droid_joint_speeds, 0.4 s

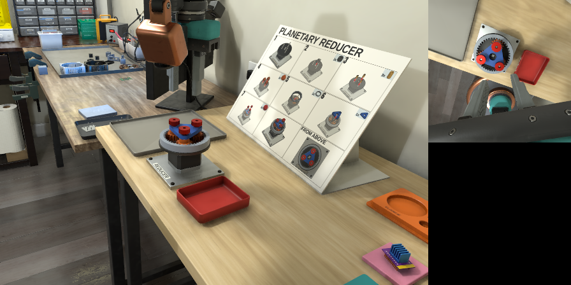R joints -29 -11 107 0 84 167, 480 235 194, 0 0 -100, 67 -75 0, 38. Camera 255 -378 394, 39 81 -43, 91 -41 5

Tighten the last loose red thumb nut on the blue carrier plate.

[0.00, 0.00, -0.01, 0.00, 0.01, 0.00, 0.66]
